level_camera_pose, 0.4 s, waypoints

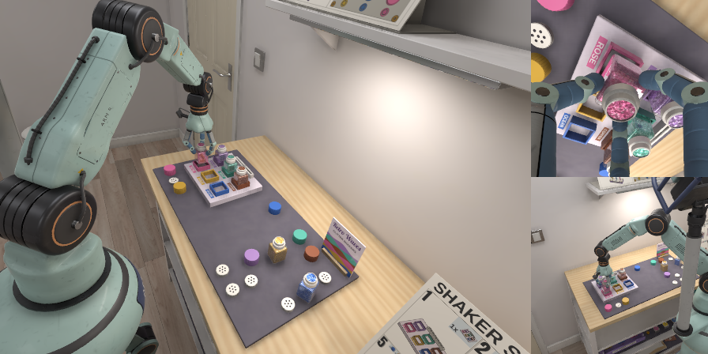R -184 573 907, 0 100 1, 84 -1 54, 42, tips 0 -26 146, 26 15 147, -27 16 147. Base. Camera 685, 6 60 80, 99 -10 0
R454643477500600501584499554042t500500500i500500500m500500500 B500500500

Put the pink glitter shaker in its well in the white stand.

R454644475502600508584494554028t500503498i489496497m511497497
